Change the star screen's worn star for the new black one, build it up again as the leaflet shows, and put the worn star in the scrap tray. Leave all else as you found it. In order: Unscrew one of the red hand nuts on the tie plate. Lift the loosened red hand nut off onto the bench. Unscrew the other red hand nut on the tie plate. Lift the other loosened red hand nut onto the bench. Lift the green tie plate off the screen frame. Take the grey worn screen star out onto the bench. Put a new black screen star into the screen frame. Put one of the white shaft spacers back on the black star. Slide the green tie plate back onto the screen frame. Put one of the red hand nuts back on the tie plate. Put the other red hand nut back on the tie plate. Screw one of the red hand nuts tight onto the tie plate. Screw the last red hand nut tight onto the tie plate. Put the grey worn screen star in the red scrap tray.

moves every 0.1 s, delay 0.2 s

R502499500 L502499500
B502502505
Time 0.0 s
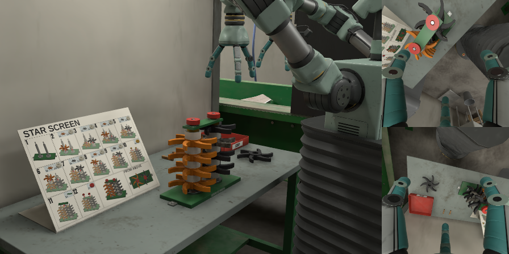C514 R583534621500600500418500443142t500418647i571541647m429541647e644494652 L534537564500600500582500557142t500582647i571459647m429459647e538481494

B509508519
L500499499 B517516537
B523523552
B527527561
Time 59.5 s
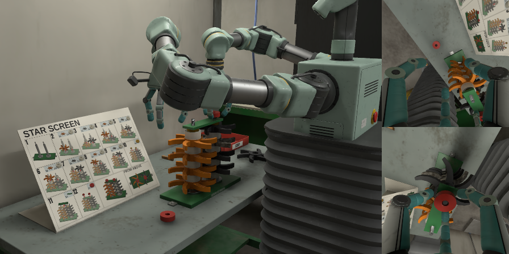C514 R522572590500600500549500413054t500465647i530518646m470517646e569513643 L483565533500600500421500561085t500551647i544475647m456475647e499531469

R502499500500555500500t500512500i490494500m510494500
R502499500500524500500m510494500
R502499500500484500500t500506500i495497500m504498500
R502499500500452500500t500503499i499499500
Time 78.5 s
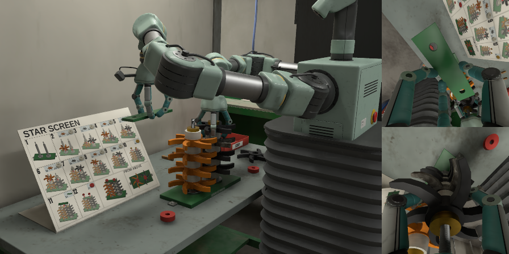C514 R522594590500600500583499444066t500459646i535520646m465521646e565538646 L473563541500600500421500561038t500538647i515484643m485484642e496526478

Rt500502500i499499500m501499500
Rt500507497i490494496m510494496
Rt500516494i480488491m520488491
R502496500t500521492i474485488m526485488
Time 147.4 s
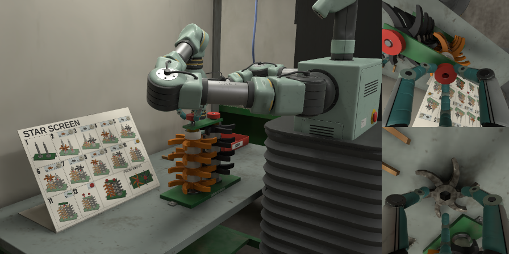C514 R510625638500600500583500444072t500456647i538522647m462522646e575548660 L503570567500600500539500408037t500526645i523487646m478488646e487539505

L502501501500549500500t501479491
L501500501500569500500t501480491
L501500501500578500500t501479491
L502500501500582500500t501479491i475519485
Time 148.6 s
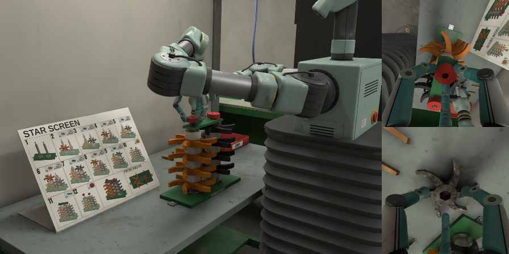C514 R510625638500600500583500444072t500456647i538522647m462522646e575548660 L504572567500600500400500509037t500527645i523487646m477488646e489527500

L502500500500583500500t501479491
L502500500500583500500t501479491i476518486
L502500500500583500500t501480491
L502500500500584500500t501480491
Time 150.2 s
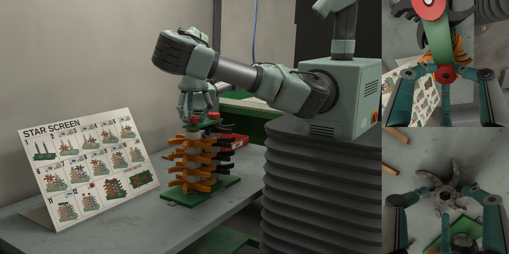C514 R510625638500600500583500444072t500456647i538522647m462522646e575548660 L504572567500600500587500450037t500527645i523487646m478488646e493515497

Lt501480491
Lt501479491
Lt501480491
Lt501484494i481514490m514508494
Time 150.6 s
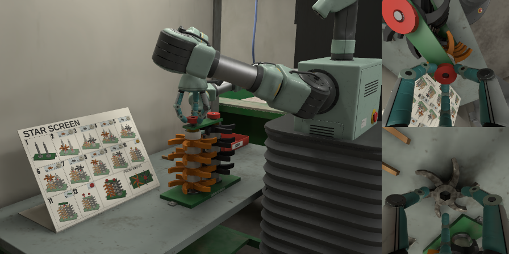C514 R510625638500600500583500444072t500456647i538522647m462522646e575548660 L504572567500600500575500434037t500527645i523487646m478488646e493514497

L502500500500497500500t500495498i493505497m505503498
L502500500500490500500t500501500i501500500m499500500
L502500500500469500500t500502500i502499500m498499500
L502500501500447500500t500503500i502498500m497499500
L502499501500429500500t500504500i503498500m496498500
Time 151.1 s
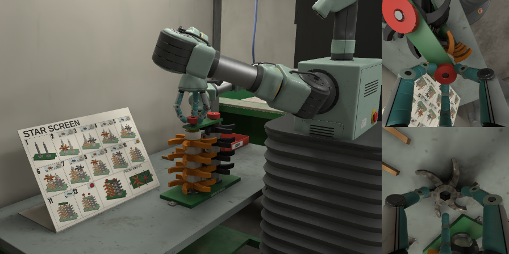C514 R510625638500600500583500444072t500456647i538522647m462522646e575548660 L503572567500600500578500438040t500528646i525487646m477487646e493515497

L502498501500421500500t500506500i504497500m494497500
L502498500499418500500t500504500m495497500
L502498500499417500500t500502501
L502499500499417500500m499499501
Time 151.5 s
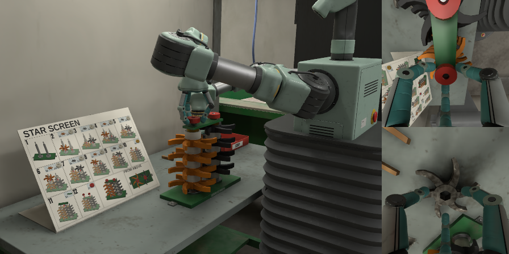C514 R510625638500600500583500444072t500456647i538522647m462522646e575548660 L504572567500600500600500505050t500534646i529484646m472484646e492517497

L502499500500417501500i501499501
L502499500500417501500i500499500
L501498500500417501500i500499500
L502498500500417500500
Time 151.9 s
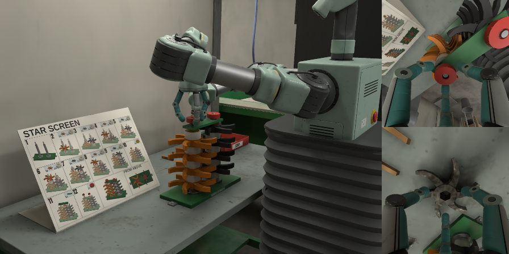C514 R510625638500600500583500444072t500456647i538522647m462522646e575548660 L504572567500600500558500581054t500535647i530483647m470483647e491520498

L502498500500417500500
L502499500500417500500
L501499500500416500500
L502499500500416500500
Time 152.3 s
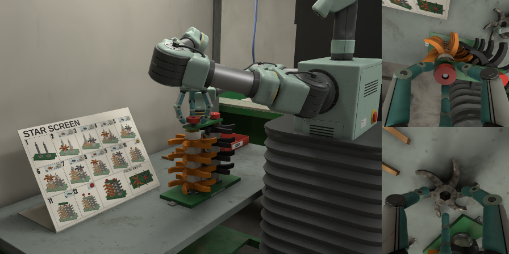C514 R510625638500600500583500444072t500456647i538522647m462522646e575548660 L504572567500600500473500596053t500535647i530482646m470483647e490524499

L502499500500416500500
L502499500500417500500
L502499500500417500500
L502499501500417500500
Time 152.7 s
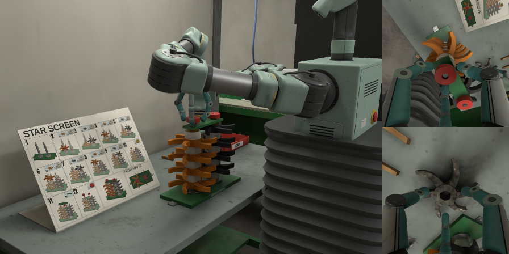C514 R510625638500600500583500444072t500456647i538522647m462522646e575548660 L504572567500600500412500548053t500535647i530482646m470483647e489527499

L502499501499417500500
L502499501499417500500
L501498500500422500500t500495500i497502500m504503500
L501499500500445500500t500488500i490506500m510506500
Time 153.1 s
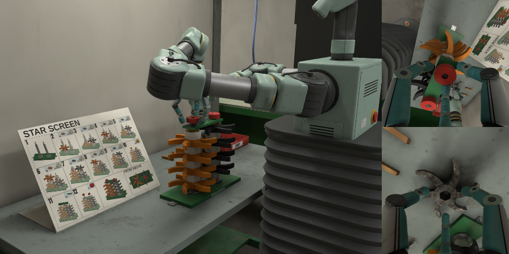C514 R510625638500600500583500444072t500456647i538522647m462522646e575548660 L504572567500600500408500462053t500535647i530482646m470483647e488531501

L502499500500476500500m510506500
L502499500500516500500t500496499i496503499m505503498
L502499500500548500500t500491496i488507495m512507494
L502499500500569500500t500483492i479512489m522512488
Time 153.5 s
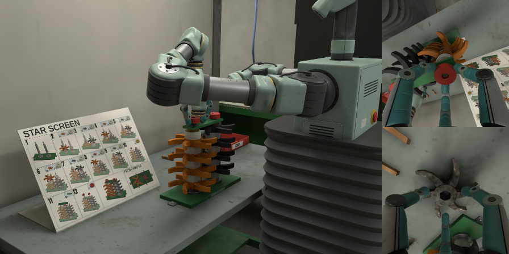C514 R510625638500600500583500444072t500456647i538522647m462522646e575548660 L504572567500600500451500413039t500527647i525486647m476486647e487535502

L502498500500579500500t500485493i482511491m520509490
L502498500500582500500t500486494m519509491
L502498500500583500500t500484493i481512490m522510489
L502498500500583500500t500482492i478514488m524512488
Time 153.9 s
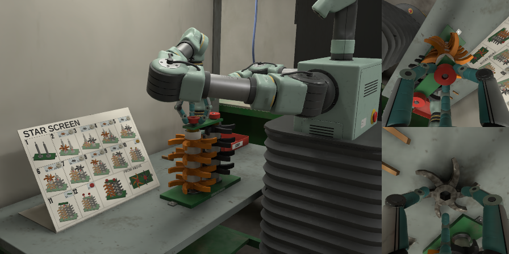C514 R510625638500600500583500444072t500456647i538522647m462522646e575548660 L504573567500600500406500466037t500526646i523486646m476488646e488530501

L502498500500583500500t500480491i476515486m526513486
L502498500501583500500
L502498500501583500500
L502497500501583500500
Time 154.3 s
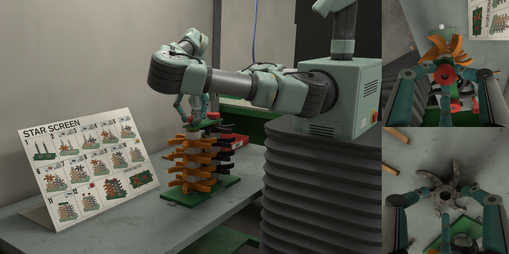C514 R510625638500600500583500444072t500456647i538522647m462522646e575548660 L504573567500600500409500542036t500525646i523486646m477488646e489527500

L502497500500584500500
L501497500500584500500
L501497500500584500500
L501497500500583500500
